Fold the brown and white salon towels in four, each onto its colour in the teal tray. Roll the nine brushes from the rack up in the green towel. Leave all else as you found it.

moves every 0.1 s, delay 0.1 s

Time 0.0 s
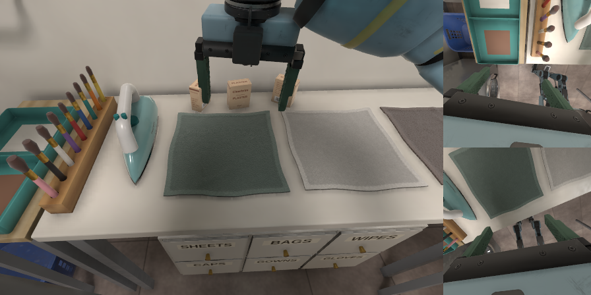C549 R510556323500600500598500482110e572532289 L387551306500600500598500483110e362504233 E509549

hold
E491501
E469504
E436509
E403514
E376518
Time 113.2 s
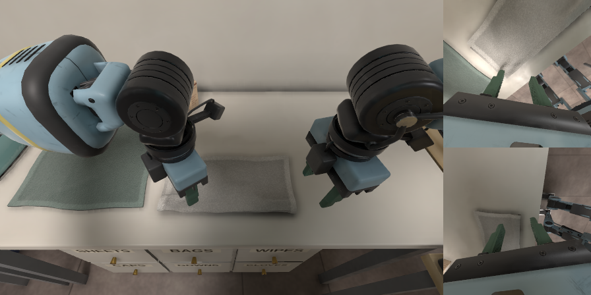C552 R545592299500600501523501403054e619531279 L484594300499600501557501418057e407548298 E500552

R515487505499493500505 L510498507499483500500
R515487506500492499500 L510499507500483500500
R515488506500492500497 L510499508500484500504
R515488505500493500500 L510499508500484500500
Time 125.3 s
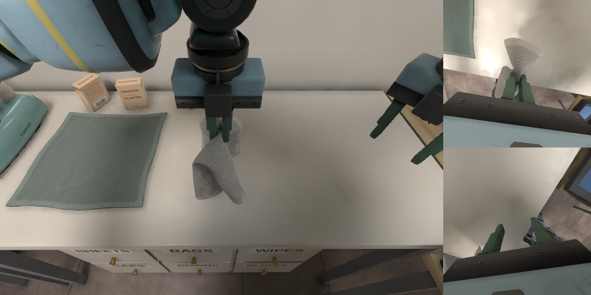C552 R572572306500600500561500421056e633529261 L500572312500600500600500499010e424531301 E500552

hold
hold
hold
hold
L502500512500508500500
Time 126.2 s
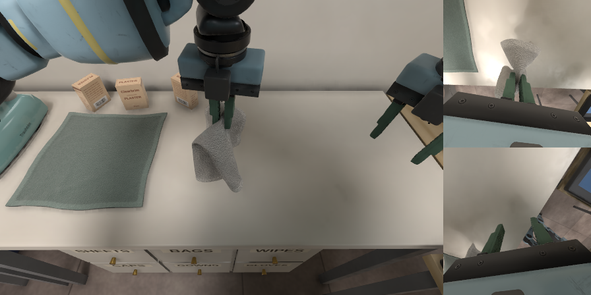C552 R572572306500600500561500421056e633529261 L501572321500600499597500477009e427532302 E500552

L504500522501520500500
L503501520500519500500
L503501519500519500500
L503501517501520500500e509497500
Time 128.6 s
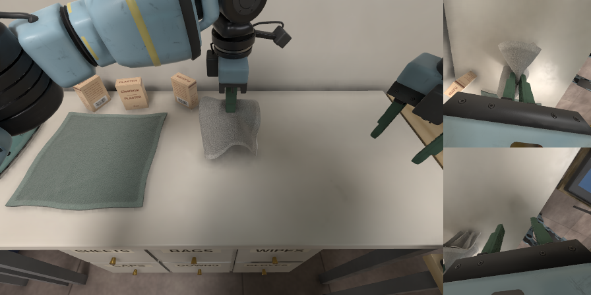C552 R572572306500600500561500421056e633529261 L506582341500600504499504400009e438537303 E500552

L499513489504501500500
L499513488505500500500
L500513486505500500500
L500514484505500500500
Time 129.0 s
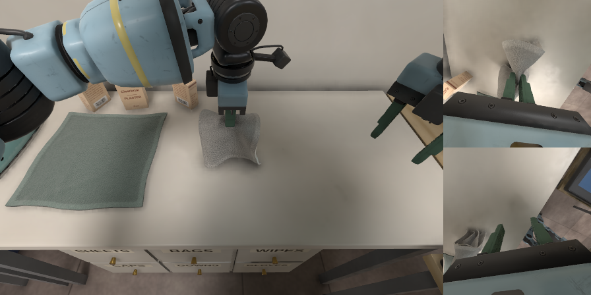C552 R572572306500600500561500421056e633529261 L505587335500599511499511401009e434540303 E500552

L500514484505500500500e491503499
L500513484505500500500
L500513485505500500500
L500515485505500500500
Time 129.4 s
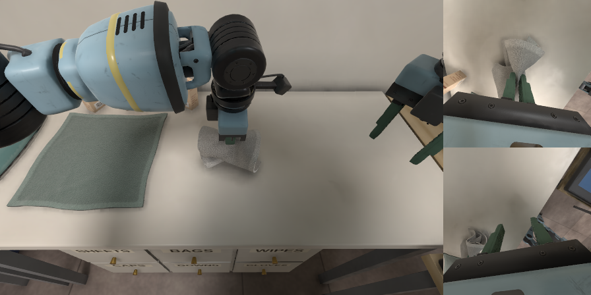C552 R572573306500600500561500421056e633529261 L505594329500598518499518402009e430543303 E500552

L500514486506500500500
L500514487506500500500
L501513487506500500500
L500513486506500500500
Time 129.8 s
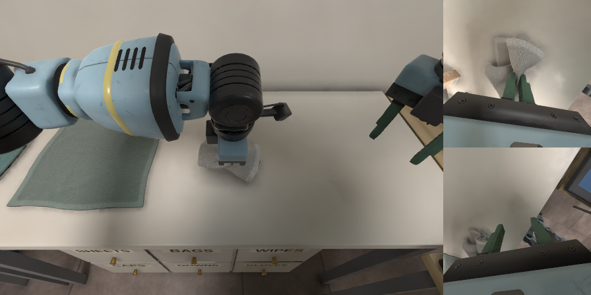C552 R572572306500600500561500421056e633529261 L505600323501597526499526403009e428546303 E500552

L500513486506500500500
L500512487506500500500
L500511487506500500500
L500510488506500500500
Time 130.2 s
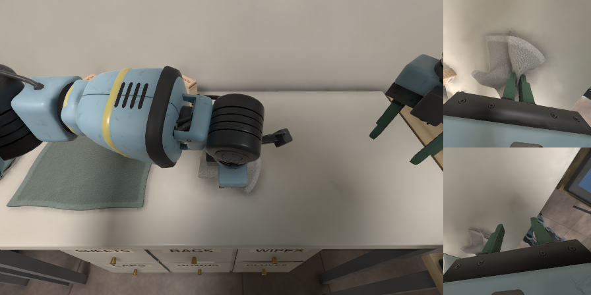C552 R572572306500600500561500421056e633529261 L505606317501594535499535406009e428549303 E500552

L500509488506500500500e504501501
L500507488505500500500
L500506489505500500500
L500505490505500500500
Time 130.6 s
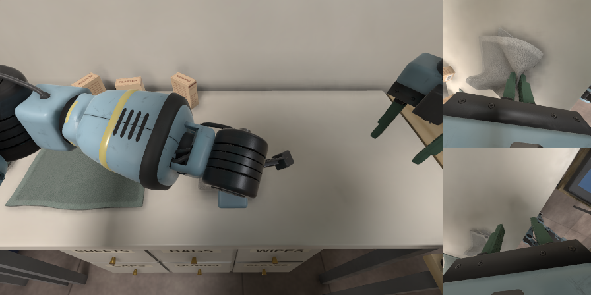C552 R572572306500600500561500421056e633529261 L505608311501591542499542409009e429549303 E500552

L500505490504500501500
L500505490504500501500
L500505490505500500500
L500503491505500500500
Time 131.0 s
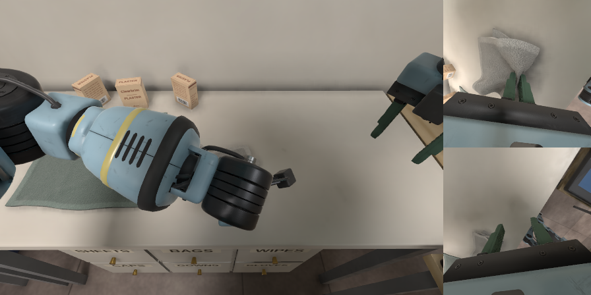C552 R572572306500600500561500421056e633529261 L505611307500588548499548412008e432551303 E500552

L500502492504500500500
hold
L500500499501500500500
L500500500
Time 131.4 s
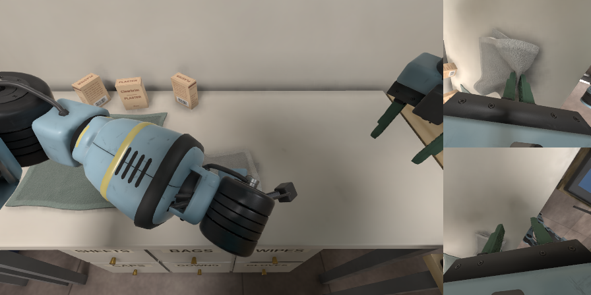C552 R572572306500600500561500421056e633529261 L505611304501585552499552415008e434552303 E500552

hold
hold
L500500500498500500505
L500500499496500500512
L500500499496500500500
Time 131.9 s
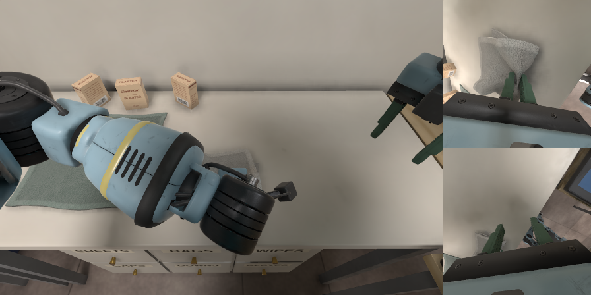C552 R572572306500600500561500421056e633529261 L505611304501586550499550414020e433552303 E500552

L500499499496500500509
L500499499496500500500
L500500499495500500500
L500500497494500500500
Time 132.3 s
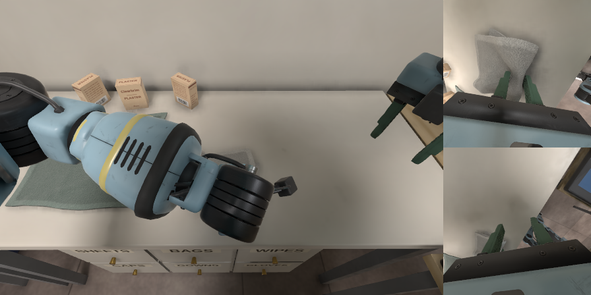C552 R572572306500600500561500421056e633529261 L505611304501589545499545411029e432552303 E500552

L500500495493500500504
L500500493493500500500
L500500492492500500500
L500501491492500500500
